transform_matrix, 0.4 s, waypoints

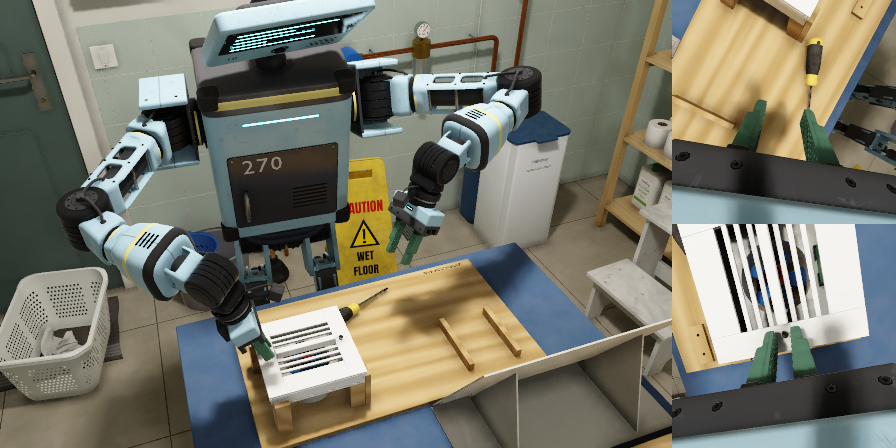R 531 -122 141, -3 34 -94, 100 7 0, 16. L 389 190 195, 14 -39 -91, -94 -35 1, 40. Base. Camera 1322 -148 988, -79 17 -59, 24 97 -3
right matrix: -0.064 0.998 -0.028 0.531 0.937 0.069 0.343 -0.122 0.344 -0.004 -0.939 0.141; gripper: 0.016
left matrix: 0.320 -0.937 0.139 0.389 -0.851 -0.349 -0.393 0.190 0.417 0.007 -0.909 0.195; gripper: 0.040
base: 0.000 0.000 0.000

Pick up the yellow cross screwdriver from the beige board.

right matrix: -0.030 0.999 -0.019 0.493 0.892 0.035 0.450 -0.140 0.451 -0.003 -0.893 0.201; gripper: 0.028
left matrix: 0.320 -0.937 0.140 0.390 -0.851 -0.349 -0.393 0.190 0.417 0.006 -0.909 0.195
base: 0.000 -0.001 0.000
